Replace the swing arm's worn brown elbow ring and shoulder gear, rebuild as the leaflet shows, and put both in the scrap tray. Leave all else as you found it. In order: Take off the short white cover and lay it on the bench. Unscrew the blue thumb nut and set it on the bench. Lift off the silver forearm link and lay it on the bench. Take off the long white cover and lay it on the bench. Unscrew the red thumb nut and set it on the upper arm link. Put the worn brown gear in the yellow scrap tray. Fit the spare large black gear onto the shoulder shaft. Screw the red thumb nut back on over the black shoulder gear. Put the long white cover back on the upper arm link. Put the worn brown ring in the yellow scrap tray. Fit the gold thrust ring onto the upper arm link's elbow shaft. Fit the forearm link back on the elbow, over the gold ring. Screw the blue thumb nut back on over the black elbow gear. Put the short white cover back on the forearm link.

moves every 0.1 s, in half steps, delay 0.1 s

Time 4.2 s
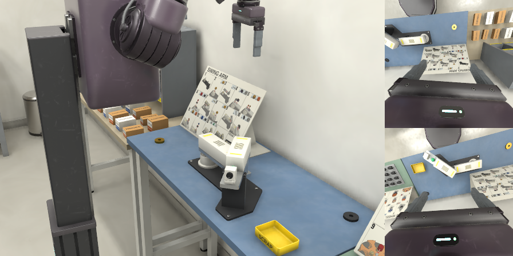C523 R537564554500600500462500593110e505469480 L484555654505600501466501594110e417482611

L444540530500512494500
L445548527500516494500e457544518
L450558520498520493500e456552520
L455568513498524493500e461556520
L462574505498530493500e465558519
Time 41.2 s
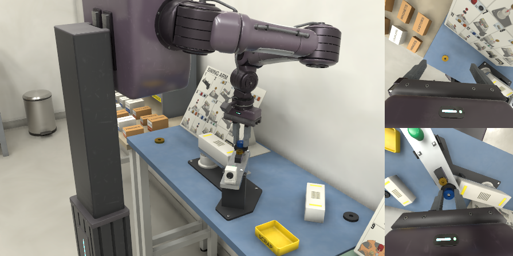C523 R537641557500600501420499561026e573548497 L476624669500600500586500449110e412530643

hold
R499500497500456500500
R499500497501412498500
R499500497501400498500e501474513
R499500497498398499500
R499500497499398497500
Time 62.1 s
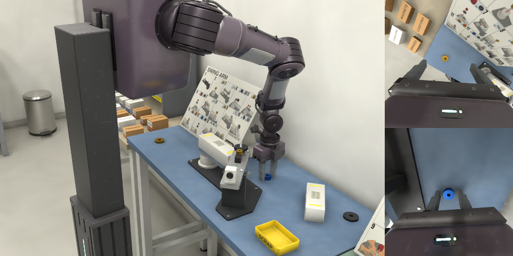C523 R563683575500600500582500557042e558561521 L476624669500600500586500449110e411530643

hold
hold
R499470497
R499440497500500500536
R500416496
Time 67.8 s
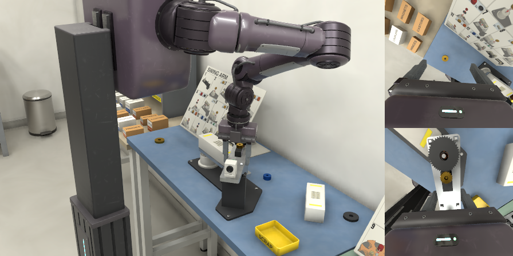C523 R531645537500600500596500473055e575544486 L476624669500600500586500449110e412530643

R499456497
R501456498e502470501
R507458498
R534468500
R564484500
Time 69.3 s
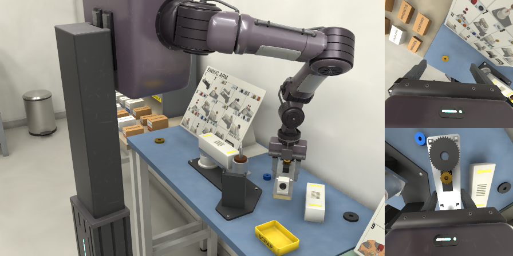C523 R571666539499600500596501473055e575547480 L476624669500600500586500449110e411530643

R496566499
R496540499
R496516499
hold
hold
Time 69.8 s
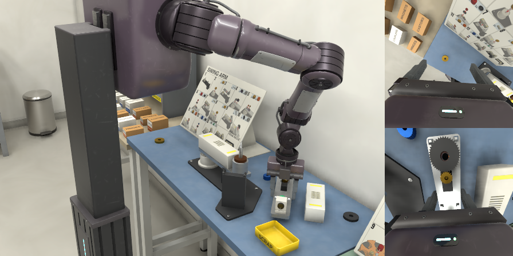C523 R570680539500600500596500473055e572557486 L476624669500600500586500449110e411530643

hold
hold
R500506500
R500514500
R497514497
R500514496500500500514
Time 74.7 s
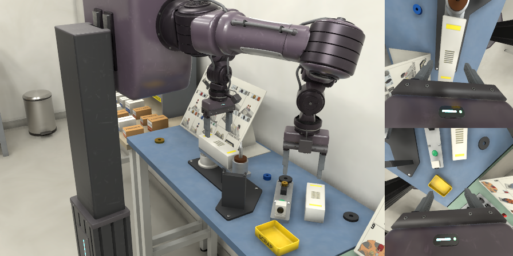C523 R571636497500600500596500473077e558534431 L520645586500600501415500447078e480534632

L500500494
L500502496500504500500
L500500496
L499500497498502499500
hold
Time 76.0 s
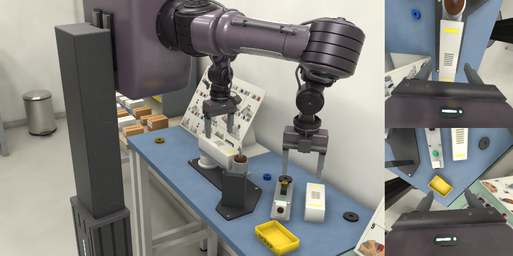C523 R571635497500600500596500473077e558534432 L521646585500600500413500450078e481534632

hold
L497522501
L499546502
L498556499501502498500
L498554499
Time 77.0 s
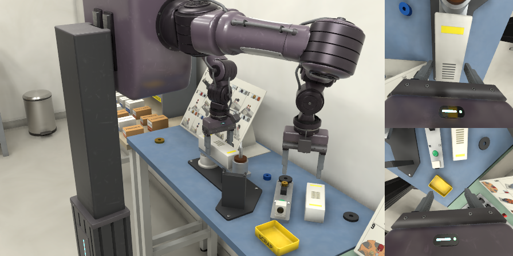C523 R571635497500600500596500473077e558534432 L521662585500600500413500451078e483545629

L498498499500500500460
L498500499500500500460
L498500499500500500460
hold
L497498501
hold
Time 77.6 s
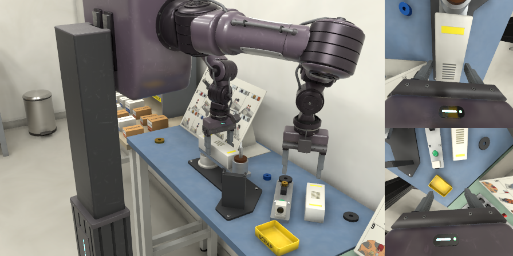C523 R571635497500600500596500473077e558534432 L521662585500600500413500451078e483545629

hold
L496498500500500500460
L496498500500500500460
L496498500500500500490
L496498500500500500490
L496498500500500500490
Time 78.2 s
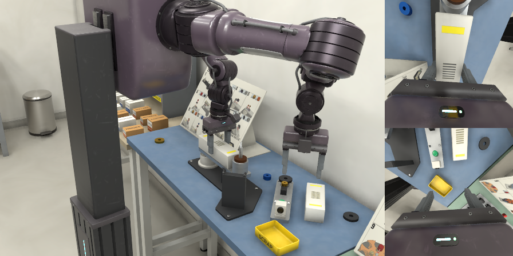C523 R571635497500600500596500473077e558534431 L521662585500600500413500451056e483545629

hold
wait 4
L497488501
L497474501
L498454499
L496442499
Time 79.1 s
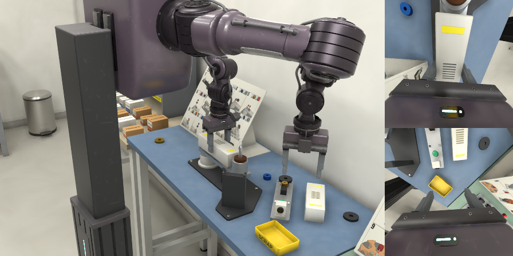C523 R571635497500600500596500473077e558534432 L521659585500600500413500451056e483544630

L496436499
L494436498
L473440486
L448452472
L429486461
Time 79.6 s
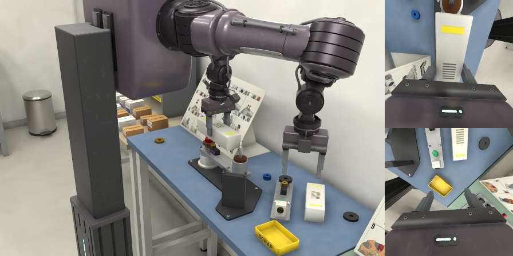C523 R571636497500600500596500473077e558534432 L518642584500600500413500451056e479534633

L419520455
L422546456
L435562463
L450578473
L465590481
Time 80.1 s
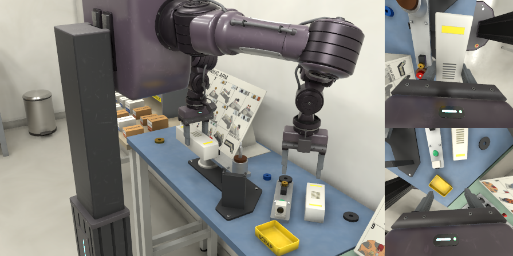C523 R571635497500600500596500473077e558534432 L498651572500600500413500451056e480545632

R497498501 L480592490e490574488
L490586498e483570487
L496564500e479554492
L497540501e478540496
L497520501e485522499
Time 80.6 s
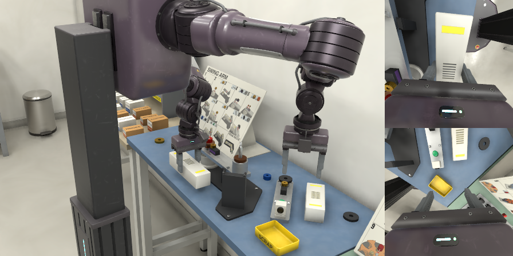C523 R571635497500600500596500473077e559534432 L494673570499600500413500451056e477560629

hold
hold
hold
hold
L497506501
L497516501
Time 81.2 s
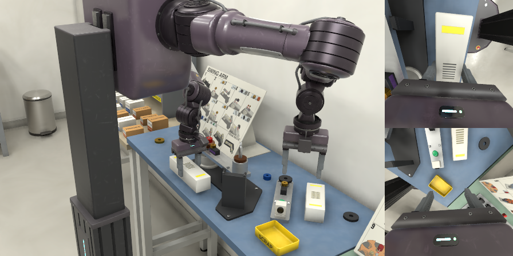C523 R571635497500600500596500473077e559534432 L494675570500600500413500451056e475563629

L498518499
L498514499501500498514
hold
hold
L497500501
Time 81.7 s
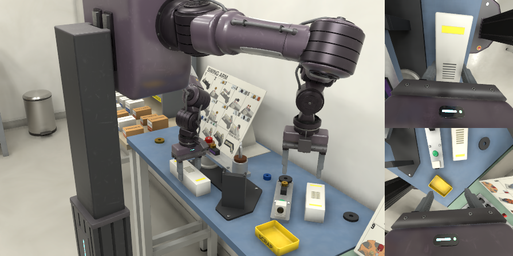C523 R571635497500600500596500473077e559534432 L494679570500600500413500451062e475565628

hold
hold
hold
L496472499
L496444499500500500476
L499422504
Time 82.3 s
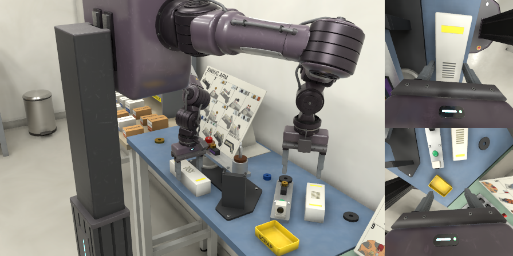C523 R571635497500600500596500473077e559534432 L494677570500600501413501451070e475564628

L502410507500504500500
L509408521500512500500
L518414537499522502500
L526436550499530502500
L532462559500534500500
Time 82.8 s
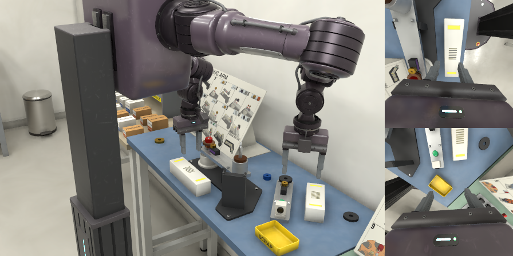C523 R571635497500600500596500473077e559534432 L498652576501600500407500462046e471546637

L535484562500536500500
L535494562500538500500
L533500561500538500500
L532502559500536500500
L526502550500530500500
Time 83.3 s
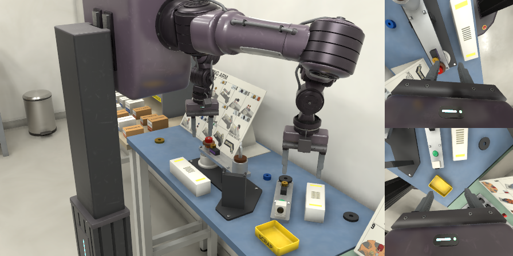C523 R571635497500600500596500473077e558534432 L508649593500600500400500497046e467539640

L521502540500522500500
L511500523500514500500
L503500510
hold
hold
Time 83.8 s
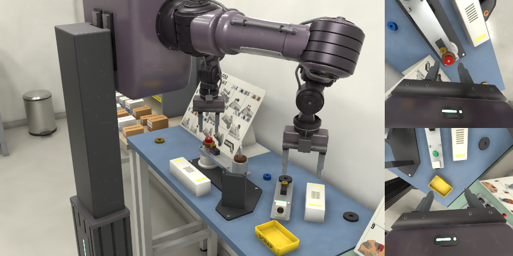C523 R571635497500600500596500473077e558534432 L512649600500600500401500512046e466537640

hold
L498520499
L498540499
L497542501500502500500
L497532501
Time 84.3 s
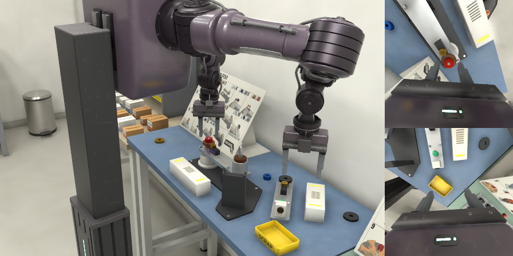C523 R571635497500600500596500473077e558534432 L513656600500600500401500512046e468541639

L497516501
hold
hold
L496498499501500498460
L498498499501500498460
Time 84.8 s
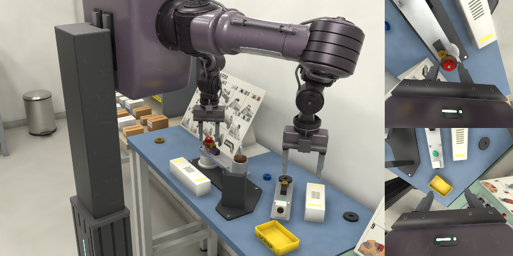C523 R571635497500600500596500473077e558534432 L513658600500600500401500513046e468542639

L497500501500500500460
hold
hold
L496498499500500500469
L498498499
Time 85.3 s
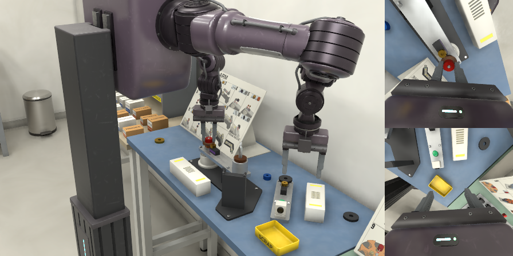C523 R571635497500600500596500473077e558534432 L513658600500600500401500513027e468542639

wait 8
L499498497
hold
hold
L499498497500454500500e497506501
L499498497500408500500
L500498500501394498500
L499498502501392498500
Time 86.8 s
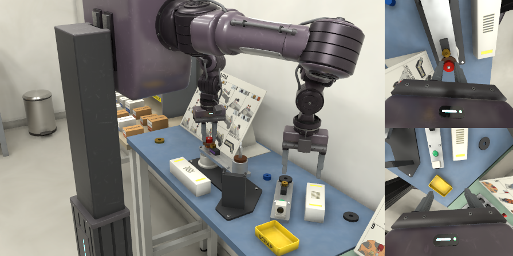C523 R571635497500600500596500473077e558534432 L513658600500600500405500469025e468544639

L497498501501392498500
L497498501501394498500
L497498501501394498500
L498498499501394498500e490518498
L496498499501394498500
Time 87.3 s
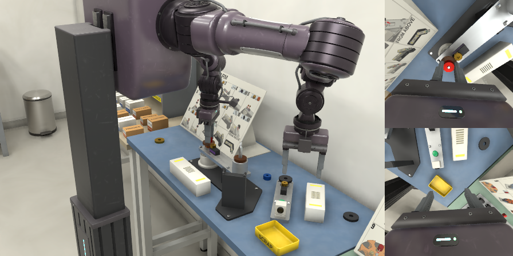C523 R571635497500600500596500473077e558534431 L513658600500600500478500402025e462552640

L496498499501396498500
L496498499500396500500
L496498499500394500500
L497498497500394500500
L497498497500394500500
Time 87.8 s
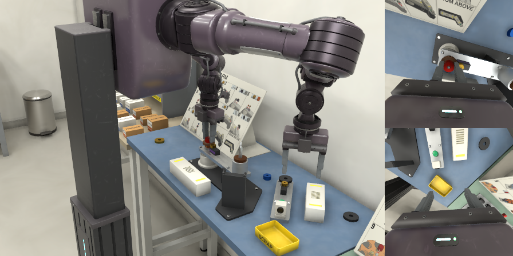C523 R571635497500600500596500473077e558534432 L513658600500600500579500438025e457559639

L497498497500394500500e498516495
L497498497500396500500
L500498496500396500500
L500498496500394500500
L500498496500394500500
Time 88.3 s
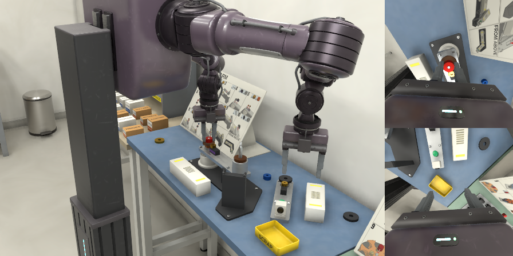C523 R571635497500600500596500473077e558534431 L512658600500600500594500535025e454564638

L500498496500394500500
L500498496500394500500e503504497
L501498496500394500500e508494501
L501498496500394500500
L501498496500394500500e504500500
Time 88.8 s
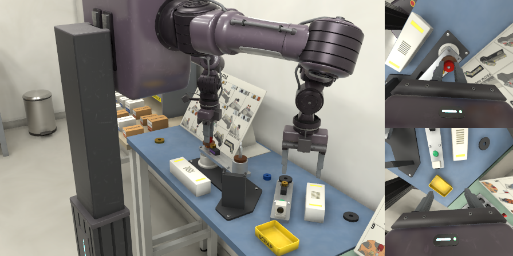C523 R571635497500600500596500473077e558534432 L512658600500600500519500598025e453567637

L501498498501396498500
L501498498501402498513e501506496
L501498498500440500500
L501498498500480500500
hold
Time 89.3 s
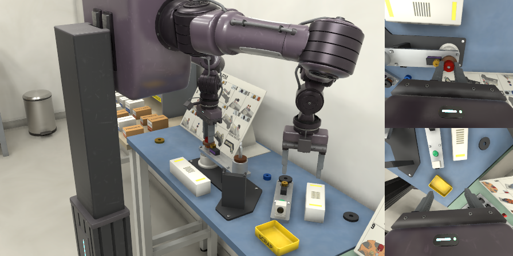C523 R571635497500600500596500473077e558534432 L512658600500600500453500588037e453567637

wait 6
L497500501
hold
hold
hold
L496498500501544498500
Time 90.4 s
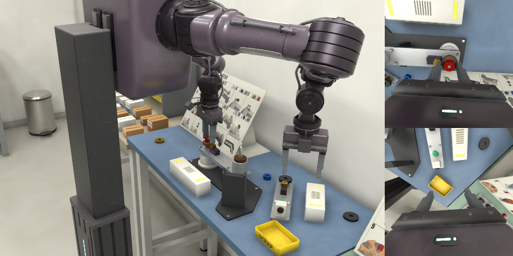C523 R571635497500600500596500473077e558534432 L513658600500600500453500588038e453567637

L497498501500588500500
L497500501500600500500
L498500499500600500500
L498498499500602500500e515478506
L496498499500602500500
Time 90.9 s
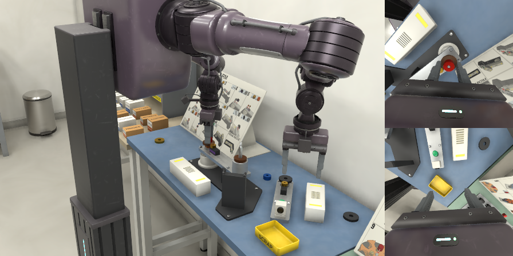C523 R571635497500600500596500473077e558534432 L513658600500600500533500595038e454564638

L497498501500600500500
L496500500500600500500
L498500499500602500500e516478504
L498498499500602500500
L498498499500602500500
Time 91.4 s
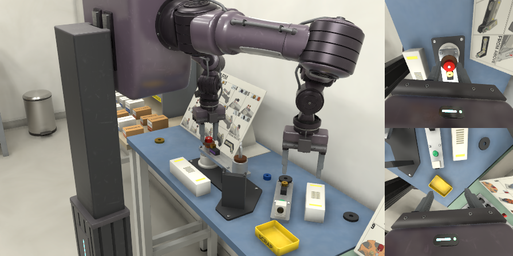C523 R571635497500600500596500473077e558534432 L513658600500600500597500525038e457559639

L496500500500602500500
L497498501500600500500
L497498501500600500500e519476501
L498498499500602500500
L498498499500602500500
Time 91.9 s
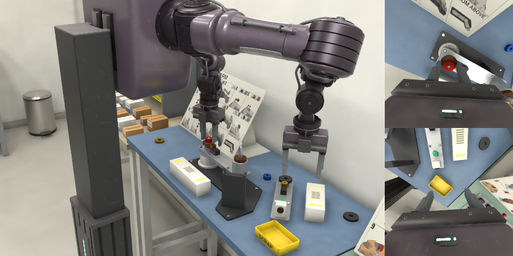C523 R571635497500600500596500473077e558534432 L512658600500600501575500433038e461553640

L498500499500600500500
L496500500500600500500e518476498
L497498501500602500500
L497498501500602500500
L497498501500600500500
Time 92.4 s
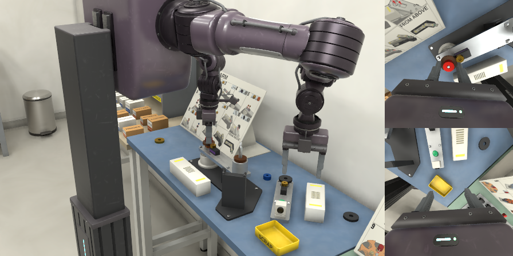C523 R571635497500600500596500473077e558534432 L512658600500600501486501401038e465547640

L498498499499600502500e524470494
L498498499499602502500e517480495
L497500501500602500500e504492500
L496500500500600500500e499498502
L497498501500600500500e503500499
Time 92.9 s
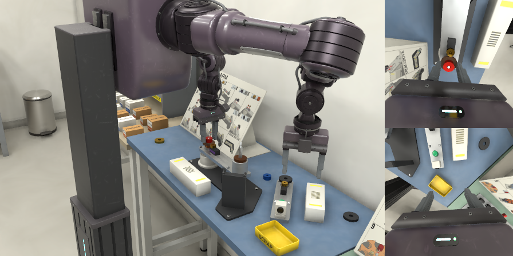C523 R571635497500600500596500473077e558534432 L513658600500600501406501465038e469541639

L497498501500602500500
L497500501500594500500
L498500499500558500500
hold
hold
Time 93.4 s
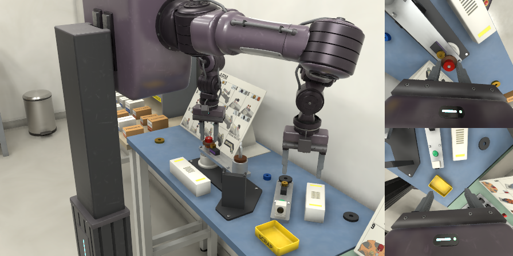C523 R571635497500600500596500473077e558534432 L513658600501600501404500529038e471539638

L496498500500500500462
hold
hold
L498500499
hold
hold
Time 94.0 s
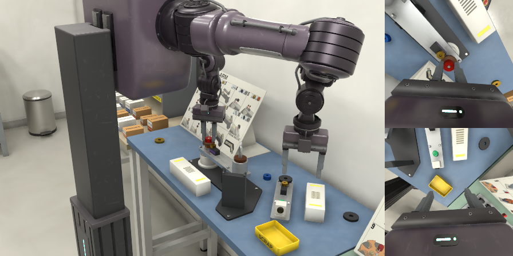C523 R571635497500600500596500473077e558534432 L512658600500600501404500530025e472538638

hold
hold
L498500499500456500500
L498500499498412499500
L498500499498400499500
L498500499500398500500
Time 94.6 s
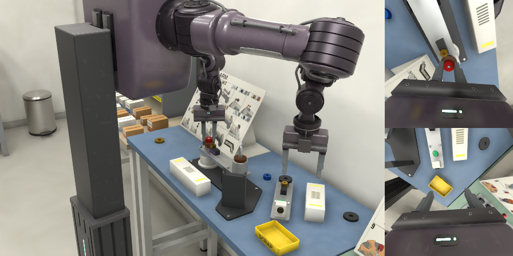C523 R571635497500600500596500473077e558534432 L512658600500600501402500478025e468543639

L498500499501398498500
L498500499501398498500e486520503
L498500499501398498500
L498500499501398498500
L498500499501398498500
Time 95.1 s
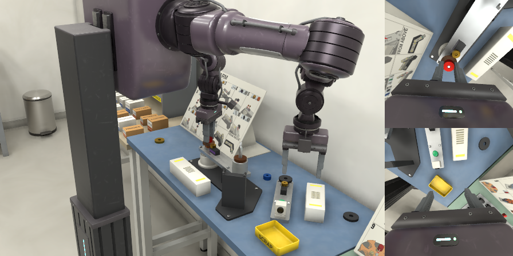C523 R571635497500600500596500473077e558534432 L512658600500600500464500407025e464549640

L498500499501398498500
L498500499501398498500
L498500499501398498500
L498500499501398498500e490518498
L498500499501398498500
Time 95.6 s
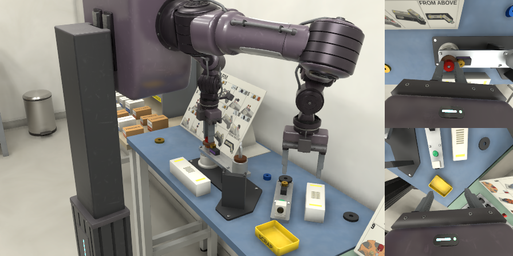C523 R571635497500600500596500473077e558534431 L512658600500600500558500419025e459555640

L498500499501400498500
L498500499502400501500
L498500499500398500500
L498500499501398498500
L498500499500398500500e496514494
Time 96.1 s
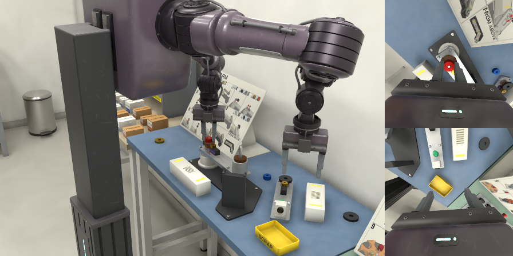C523 R571635497500600500596500473077e558534431 L512658600500600500600500494025e456560639

L498500499500398500500
L498500499500398500500
L498500499500398500500
L498500499500400500500
L498500499500400500500e499508497
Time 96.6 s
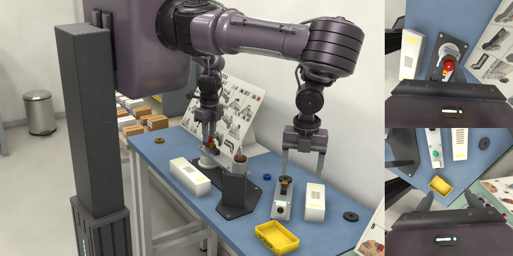C523 R571635497500600500596500473077e559534432 L512658600500600500561500579025e453565638

L496500499500398500500e506496502
L496500499500398500500
L498500499500398500500e503502499
L498500499500406500513e506496500
L496500499500442500500
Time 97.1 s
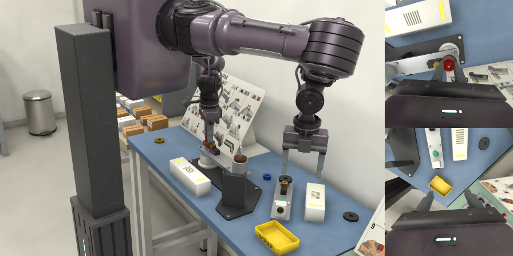C523 R571635497500600500596500473077e558534432 L512658600500600500468500595025e453566638

hold
hold
hold
hold
hold
hold
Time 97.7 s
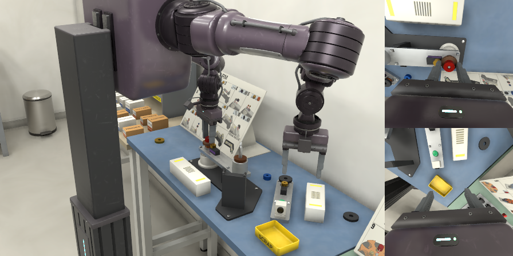C523 R571635497500600500596500473077e558534431 L512658600500600500453500588038e453566638

L499498502500542500500
L500498500500586500500
L498498499500600500500e513480505
L496500500501602498500
L497500501501602498500
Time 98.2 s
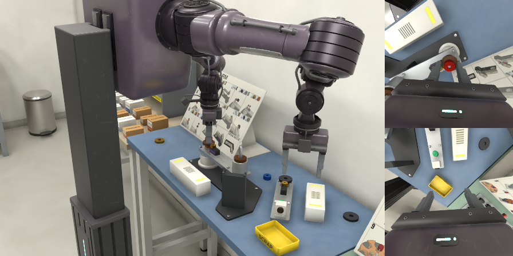C523 R571635497500600500596500473077e559534432 L513658600500600500523500597038e455562639

L497498501500602500500e516480504
L498498499500602500500
L498498499500600500500
L498498499500600500500
L497500501500602500500e519478501
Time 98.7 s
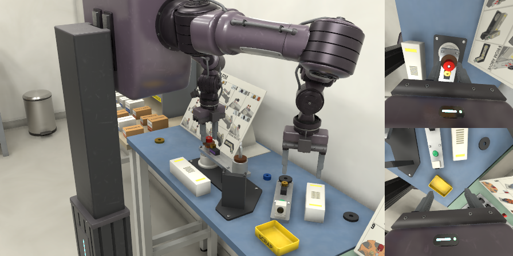C523 R571635497500600500596500473077e558534432 L513658600500600500590500544038e457558639

L496500500500602500500
L497498501500600500500
L497498501500600500500
L498498499500602500500e519474501
L498498499500602500500
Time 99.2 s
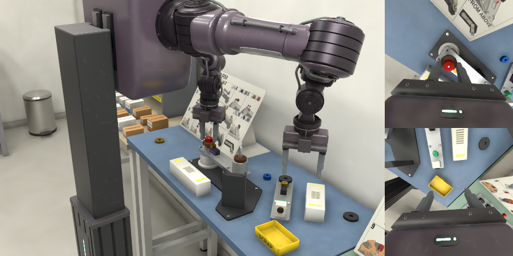C523 R571635497500600500596500473077e558534432 L513658600500600500586500450038e461553640

L498498499500600500500
L496500500500600500500
L496500500500602500500
L497498501500602500500e520470497
L497498501500602500500
